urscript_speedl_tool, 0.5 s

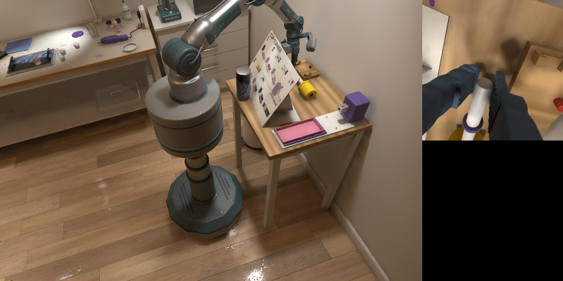R 366 965 1345, 5 98 -18, 97 0 25, 19. Base. Camera 1843, -7 75 66, 100 10 0

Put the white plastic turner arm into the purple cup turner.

speedl(in_tool([0.011, 0.000, -0.003, 0.00, 0.00, 0.00]), a=5)
rq_move(255)
set_base([0.000, 0.000, 0.000])
